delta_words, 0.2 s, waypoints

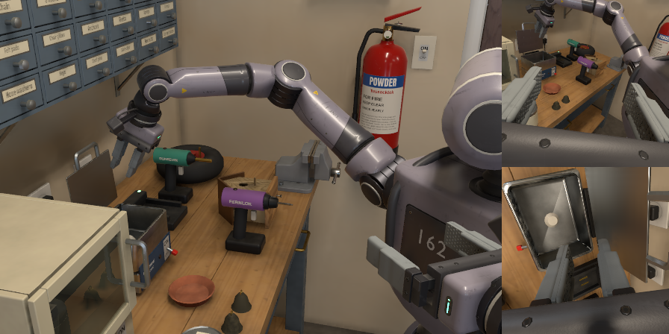R -279 450 1041, -41 90 11, -87 -43 25, 30. L 184 309 493, -35 7 93, 94 3 35, 94. Camera 1605, 0 40 92, 100 0 0

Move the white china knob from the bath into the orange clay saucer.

R right 4 down 42 near 2 tipnear 2 tipright 9 L right 0
